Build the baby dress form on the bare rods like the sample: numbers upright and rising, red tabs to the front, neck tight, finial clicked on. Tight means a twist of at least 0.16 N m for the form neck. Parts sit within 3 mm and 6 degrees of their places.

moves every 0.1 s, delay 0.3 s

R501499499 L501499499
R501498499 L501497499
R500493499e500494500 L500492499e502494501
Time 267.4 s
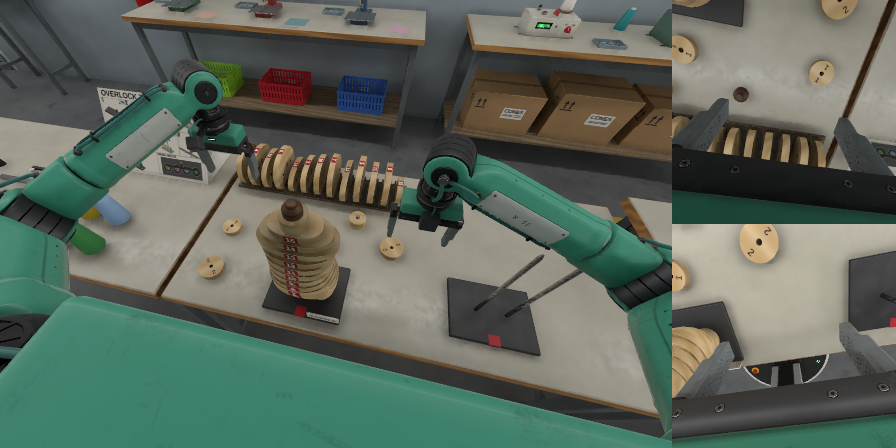C553 R546624331500600500598500478110e626594288 L437613373501600500402501522110e372587311

R500487498e500487500 L500486498e501488501
R501481498e500482500 L500481498e501482501
R501476498e500479501 L501476498e502480502
R501473499e499477502 L501472499e503478503
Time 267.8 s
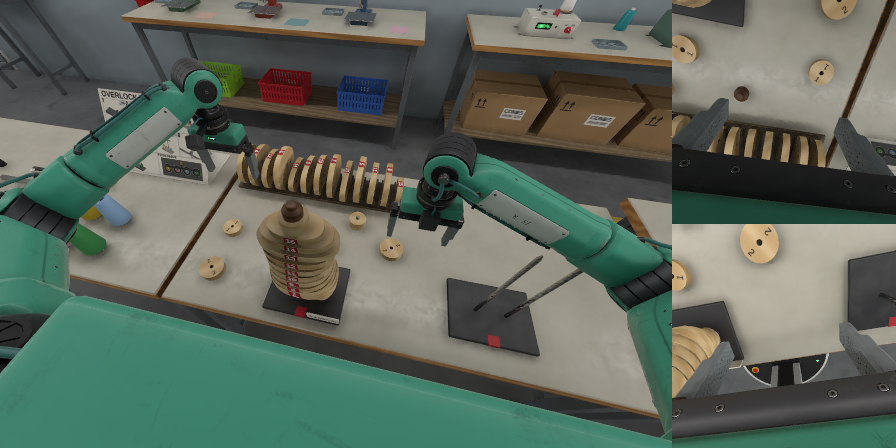C553 R546624331500600500598500478110e626595288 L437613373501600500402501522110e373588311

R501476499e499478501 L501475499e503479503
R501478499e500479500 L501478499e502480502
R501479499e500479500 L501479499e502480501
R500476499e500477501 L501476499e502478502
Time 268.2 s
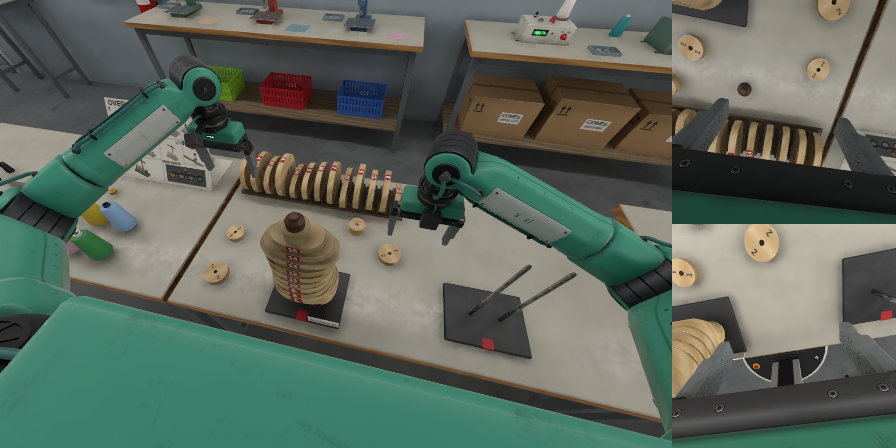C553 R546623331500600500598500478110e626595288 L437611373501600500402501522110e373588312

R500478499e499478500 L501477498e502479501
R501477499e500479500 L500477498e502479501
R501477499e500478500 L500477499e502478502
R501478498e500478500 L501477499e502479502
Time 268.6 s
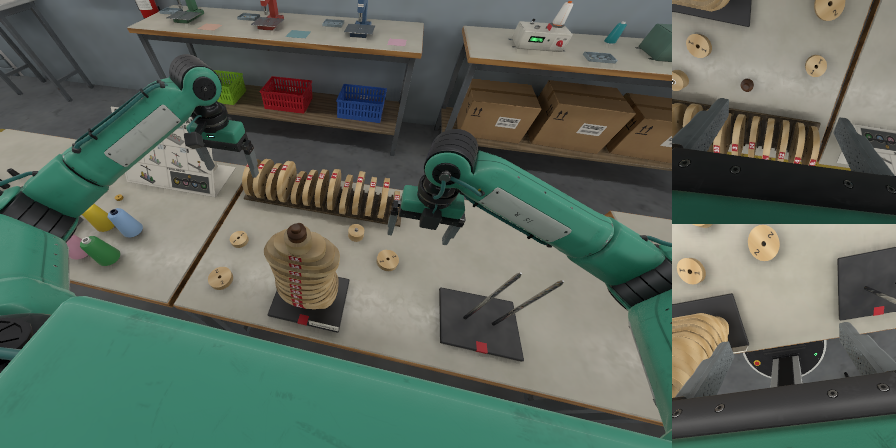C553 R546622331500600500598500478110e626594288 L437611373501600500402501522110e373587312

R501478498e500478500 L501477498e502479502
R501478499e500479500 L501478498e502480502
R501478499e499479500 L501477499e502479502
R500478499e499479500 L501477499e502479502
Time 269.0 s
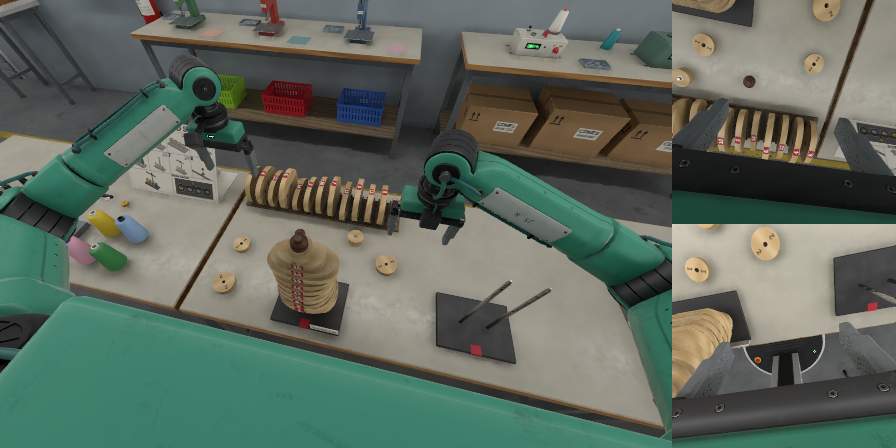C553 R546623331500600500598500478110e626594288 L437612373501600500402501522110e373587312

R500480498e500479500 L501480498e501480501
R501485498e500482499 L500485498e501482500
R501491499e500489498 L500490499e501489500
hold
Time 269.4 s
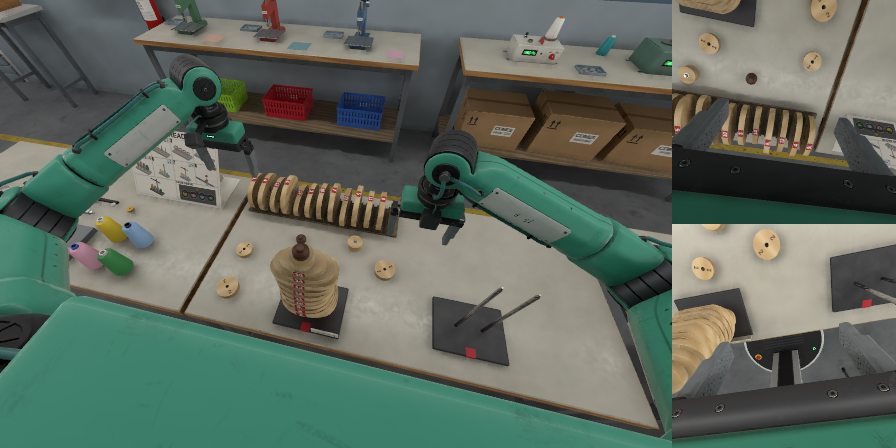C553 R546623331500600500598500478110e626595288 L437612373501600500402501522110e373588312

hold
hold
L501498498
hold
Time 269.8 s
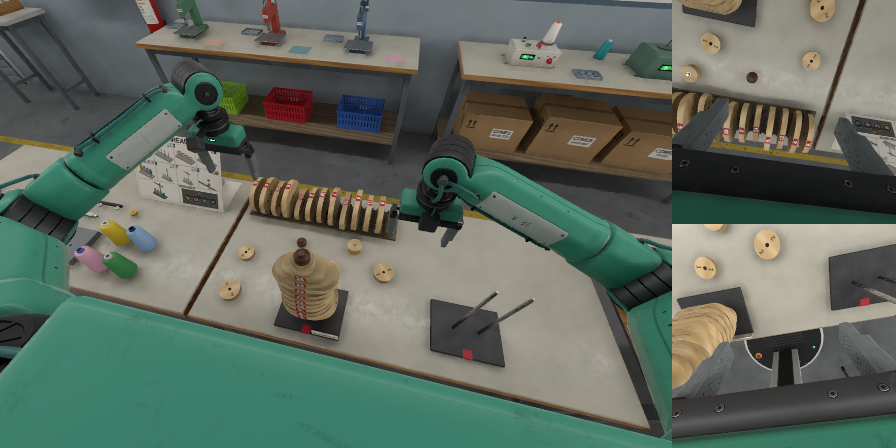C553 R546625331500600500598500478110e626594288 L437614373501600500402501522110e372587311

R503495499
R507489503e507483503
R513482509500501500500e512468505
R520475515500502499500e516458504
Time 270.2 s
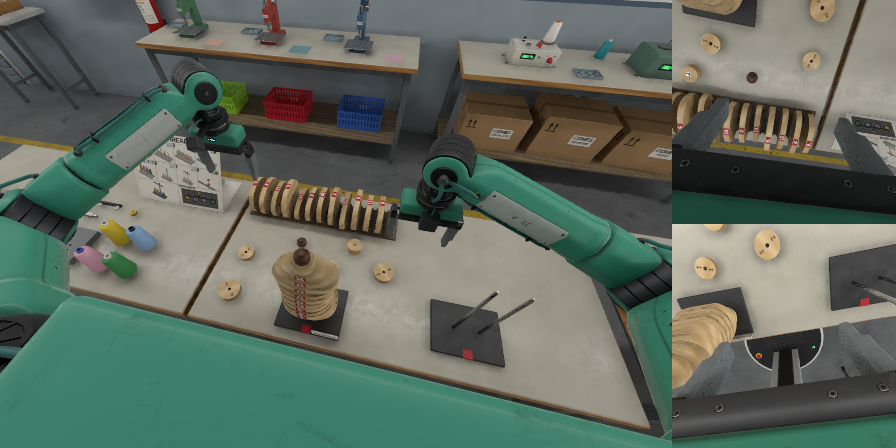C553 R546624331500600500598500478110e626594288 L437613373501600500402501522110e372587311

R527470519500502499500e516452502
R533469522500503500500e518449497
R539471523500503501500e517461492
R542478523500503502500e514480489
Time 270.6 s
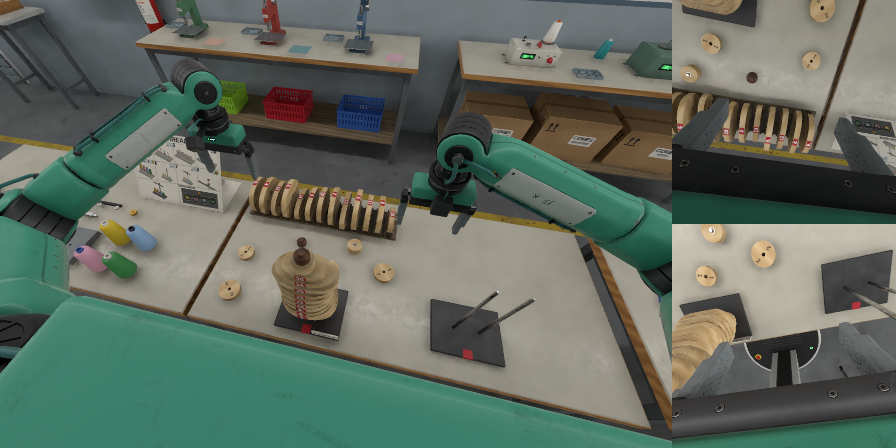C553 R553616336501600500597499476110e630583289 L437613373501600500402501522110e372587311

R543485523500503501500e511489490
R540491520500503500500e508493492
R533495515
R523497510501501500500
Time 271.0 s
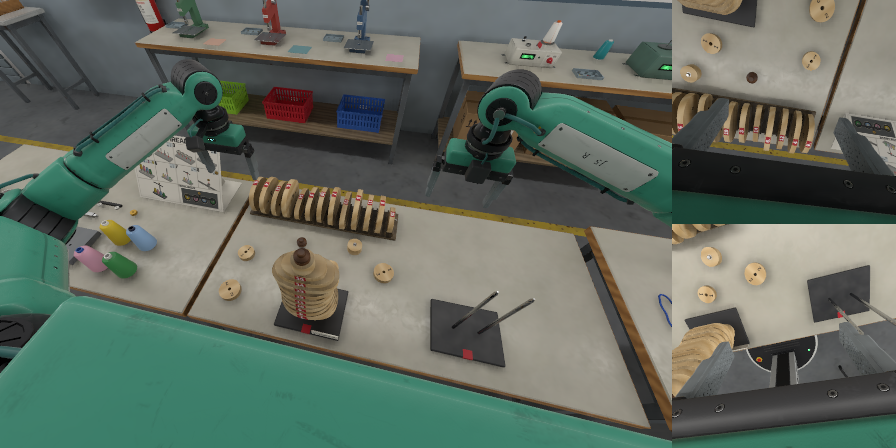C553 R569606347500600500596500472110e638567286 L437613373501600500402501522110e372587311

R515498506
hold
hold
hold
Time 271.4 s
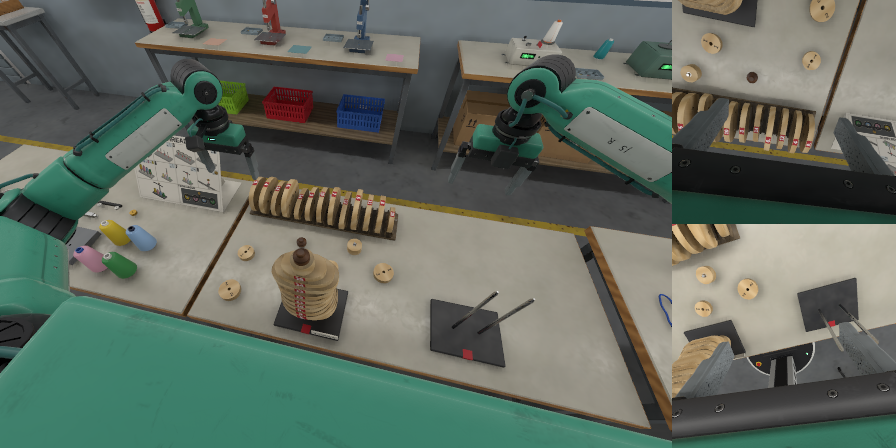C553 R581604353499600500595501470110e641565282 L437613373501600500402501522110e372587311

hold
hold
R500499497
hold
hold
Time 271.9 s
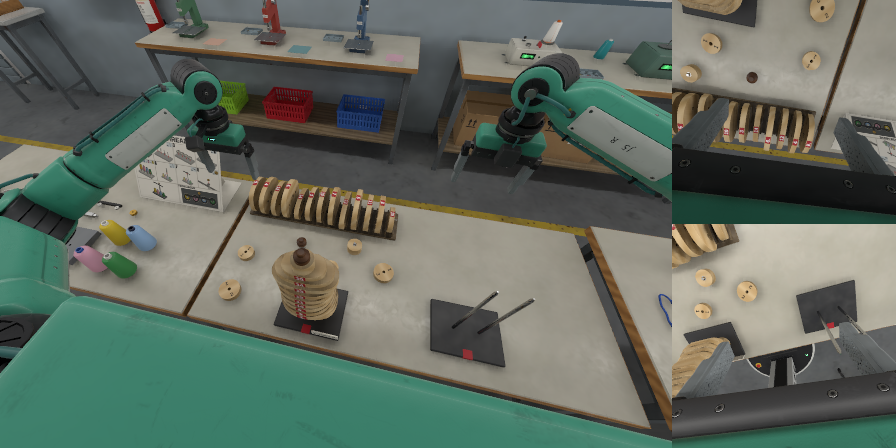C553 R582604354500600500595500470110e641565282 L437613373501600500402501522110e372587311

hold
B499500498
B498500490
B495499478
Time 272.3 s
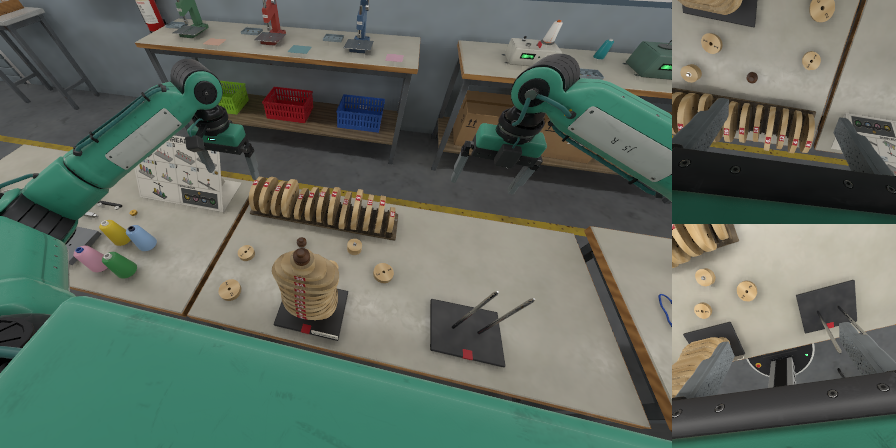C553 R582604354500600500595500470110e641565282 L437613373501600500402501522110e372587311

B491498466
B488498455
B486498445
B484498437
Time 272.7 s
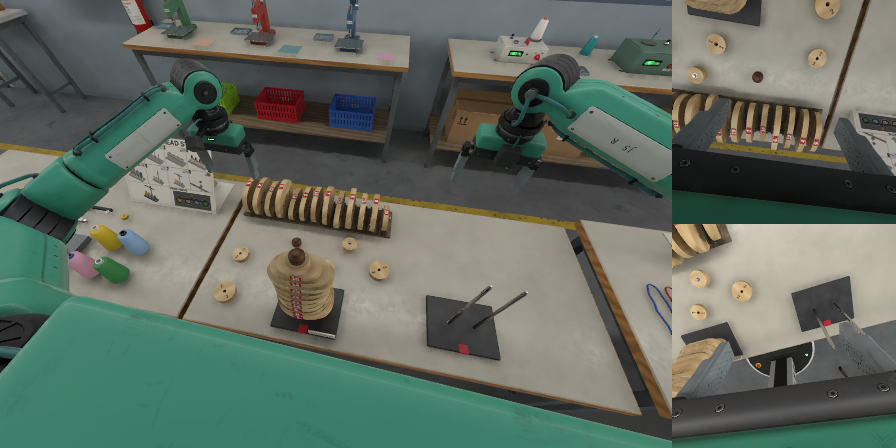C553 R582604353500600500595500470110e641564283 L437613372501600500402501522110e372587309

R500499499 B483498431
B481498424
B480497421
B480497421
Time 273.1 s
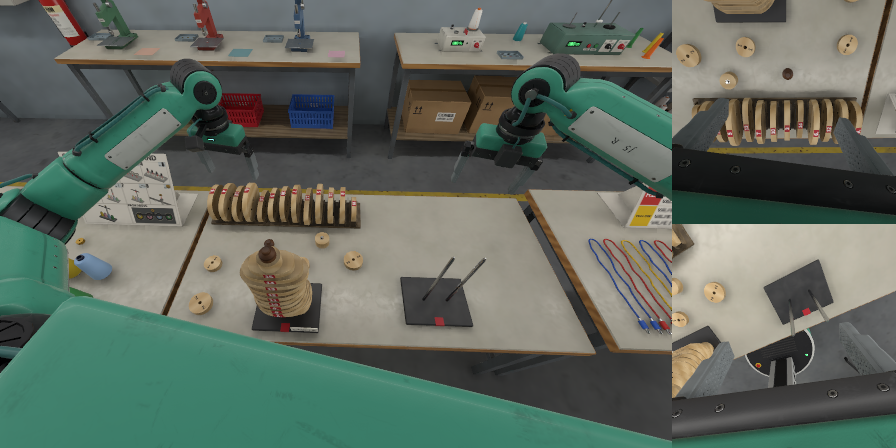C553 R582604353500600500595500470110e639564286 L437613373501600500402501522110e370587309

B480497421
B481498424
B482498428
B484498435
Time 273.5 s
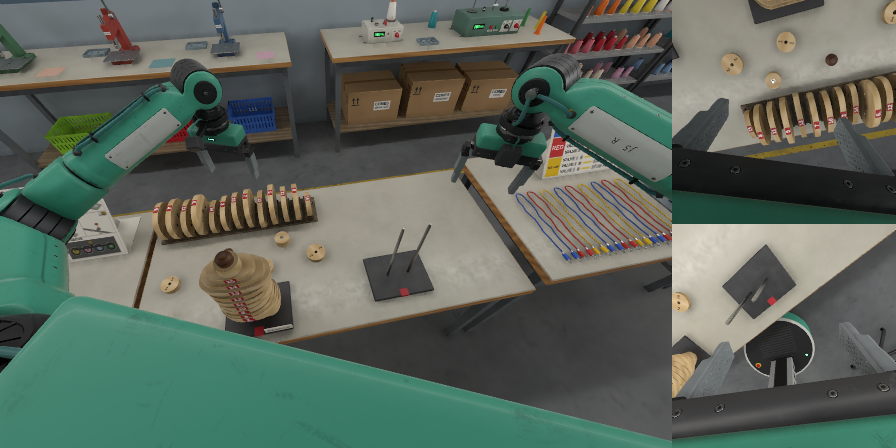C553 R582604353500600500595500470110e639564287 L437613373501600500402501522110e369587308

B486498445
B489498455
B492498466
B494499477
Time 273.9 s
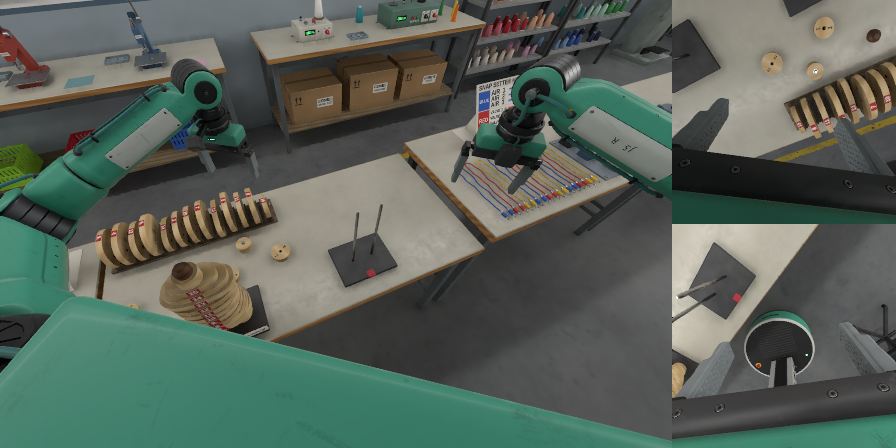C553 R582604354500600500595501470110e639565286 L437613373501600500402501522110e370587309

hold
hold
hold
hold
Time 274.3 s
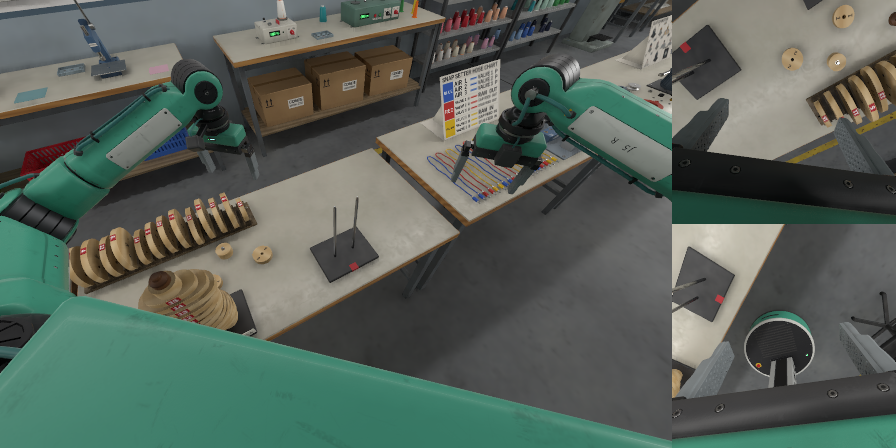C553 R582604354499600500595501470110e640565283 L437613373501600500402501522110e371587311

hold
hold
hold
hold
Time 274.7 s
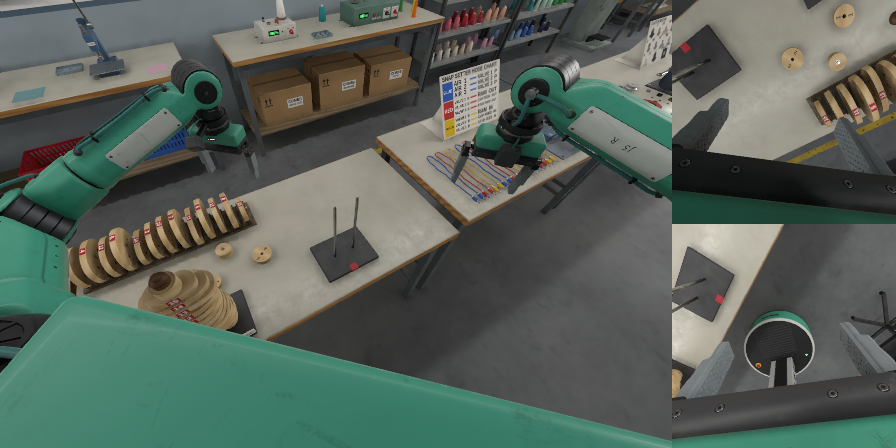C553 R582604354500600500595500470110e641565282 L437613373501600500402501522110e373587311

hold
hold
L496502500501500501500
L489506503503500503500
L480512506505500505500
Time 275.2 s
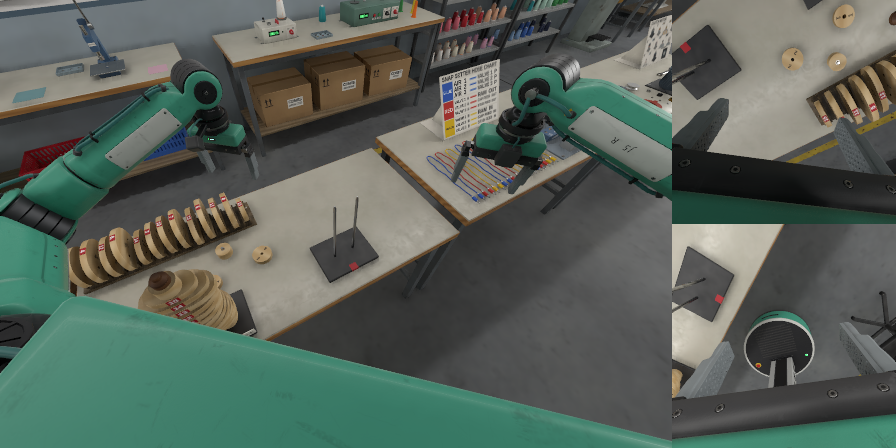C553 R582604354500600500595500470110e641564282 L437613373501600500402501522110e372587311

L471516509507500508500e487493489
L460521511509501511500e483489485
L449522513511503514500e479486480
L438524512512505517500e477484476
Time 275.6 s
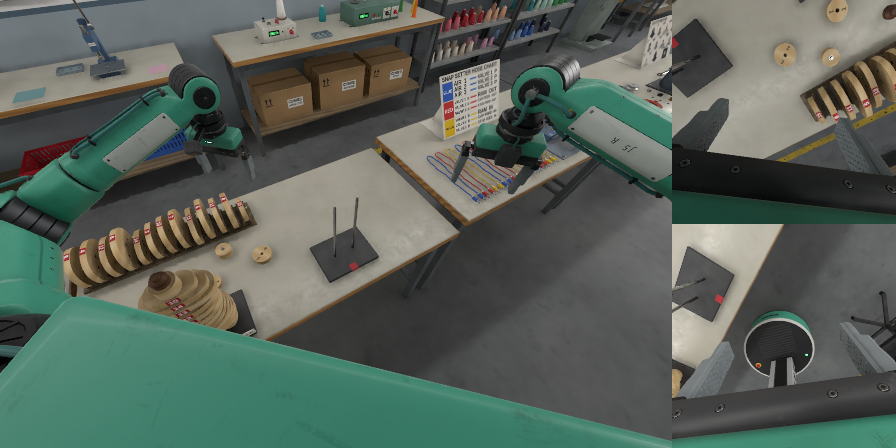C553 R582604354500600500595500470110e641564282 L433616375497600504402496522110e370587309

L429522510512508520500e476483472
L420519506512511523500e475479468
L414515501510514526500e476476466
L410509495508518529500e477472463
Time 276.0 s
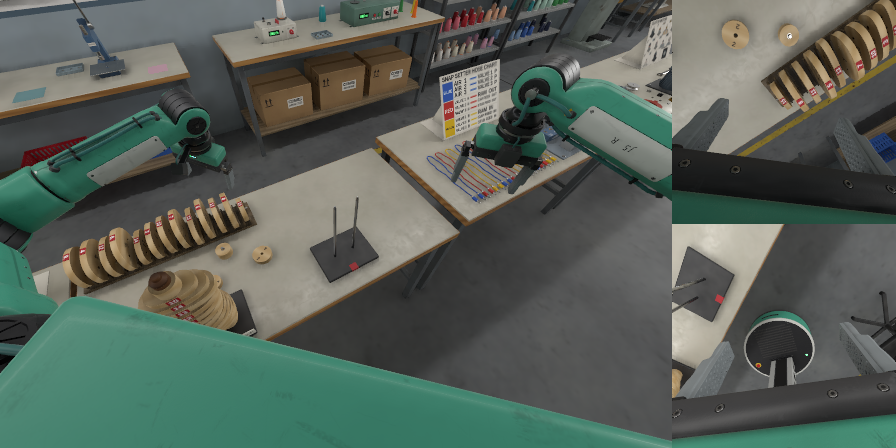C553 R582604354500600500595500470110e641564282 L412626380478596518406474523110e361580300

L411504488504521531500e479470461
L415499480500524532500e482466460
L420496473496526533500e485463459
L425493465491528534500e488459459
